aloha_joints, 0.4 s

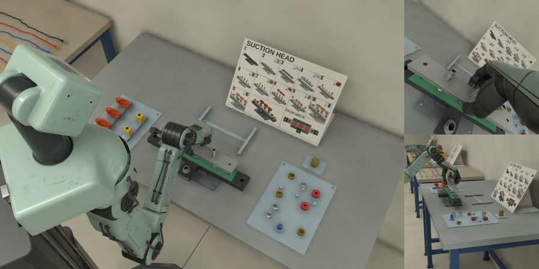R joints -40 -2 132 -5 -94 7, 411 283 141, 0 0 -100, 86 52 0, 42, tips 19 25 149, 30 86 150, 8 86 150, -14 51 67. Torso joints 730. Base. Camera 104 -464 1326, 24 54 -81, 89 -45 -4
[-0.705, -0.027, 2.311, -0.093, -1.645, 0.128, 0.36, 0.019, 0.025, 0.149, 0.030, 0.086, 0.150, 0.008, 0.086, 0.150, -0.014, 0.051, 0.067, 0.730, 0.000, 0.000, 0.000]

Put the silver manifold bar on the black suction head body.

[-0.708, -0.053, 2.271, -0.095, -1.579, 0.136, 0.23, 0.023, 0.060, 0.138, 0.029, 0.068, 0.145, 0.007, 0.068, 0.144, -0.014, 0.051, 0.068, 0.730, 0.000, 0.000, 0.000]
